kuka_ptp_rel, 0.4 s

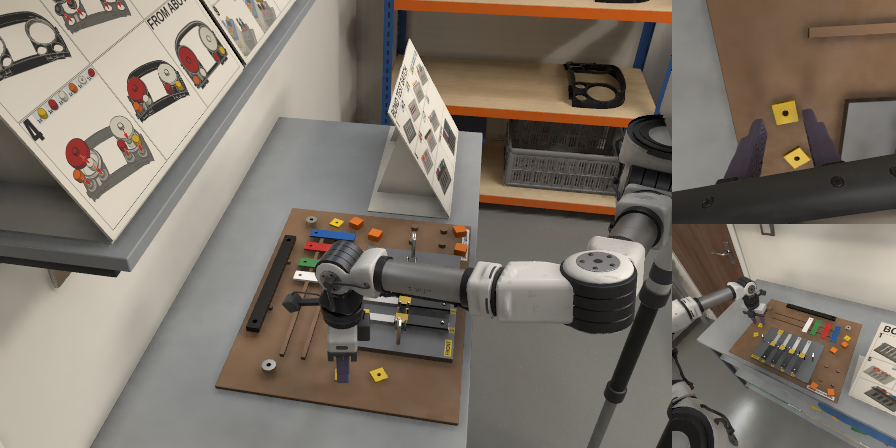R joints -73 98 101 91 82 79 -26, 727 267 39, 0 0 -100, 17 -98 0, 38. Torso joints 653. Base. Camera 573 1006 915, 17 -78 -60, -98 -20 -2

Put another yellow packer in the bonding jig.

PTP_REL {A1 0.42, A2 -1.11, A3 1.17, A4 -0.17, A5 1.08, A6 -1.12, A7 0.31}
